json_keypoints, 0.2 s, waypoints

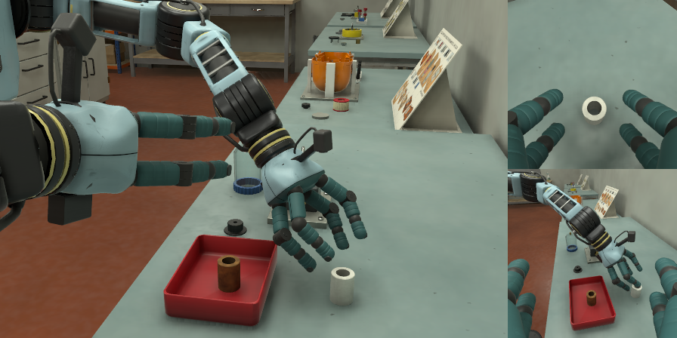R 572 -169 263, -2 97 -24, 100 2 -1, 112, tips 19 -66 131, 19 66 131, -19 66 131, -19 -66 131. L 691 46 73, 66 -24 -71, -35 -94 0, 54, tips 18 35 132, 19 -35 131, -19 -35 131, -19 35 131. Base. Camera 834 -560 410, -36 86 -35, 92 38 0
{"right": {"points": [575.4, -285.1, 291.9, 506.6, -170.0, 263.9, 638.3, -167.0, 262.9], "thumb": [18.6, -65.9, 131.2], "index": [18.6, 65.7, 131.2], "middle": [-18.6, 65.7, 131.2], "ring": [-18.6, -65.7, 131.2]}, "left": {"points": [611.5, 75.6, 158.4, 677.8, 11.7, 73.0, 703.6, 81.1, 73.2], "thumb": [18.5, 35.5, 131.5], "index": [18.6, -34.7, 131.4], "middle": [-18.6, -35.4, 131.1], "ring": [-18.6, 35.3, 131.3]}, "base": [0.0, 0.0, 0.000]}

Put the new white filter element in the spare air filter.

{"right": {"points": [575.4, -285.0, 292.0, 506.7, -170.0, 264.0, 638.3, -167.0, 262.8]}, "left": {"points": [621.5, 70.6, 144.8, 687.6, 6.7, 59.3, 713.6, 76.1, 59.6], "thumb": [18.5, 35.3, 131.7], "index": [18.6, -35.0, 131.4], "middle": [-18.6, -35.4, 131.2], "ring": [-18.6, 36.2, 131.2]}}
